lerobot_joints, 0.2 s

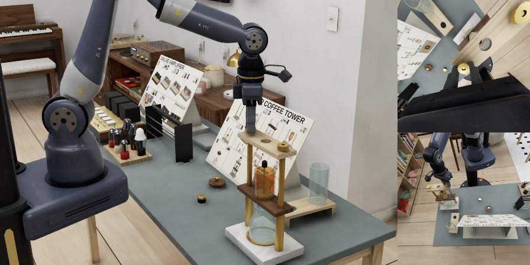R joints 42 31 81 -1 68 2, 399 -309 320, -1 0 -100, -70 -72 1, 27. Torso joints 573. Base. Camera -497 -1098 762, 63 69 -36, 73 -68 -2
{"j1.pos": 42.1, "j2.pos": 30.5, "j3.pos": 81.3, "j4.pos": -0.7, "j5.pos": 68.4, "j6.pos": 2.3, "grip.pos": 24, "t1.pos": 572.8, "forward.pos": 0.0, "left.pos": 0.0, "turn_left.pos": 0.0}

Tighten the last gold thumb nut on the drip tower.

{"j1.pos": 42.1, "j2.pos": 30.6, "j3.pos": 81.3, "j4.pos": -0.5, "j5.pos": 68.6, "j6.pos": 22.7, "grip.pos": 21, "t1.pos": 572.8, "forward.pos": 0.0, "left.pos": 0.0, "turn_left.pos": 0.0}
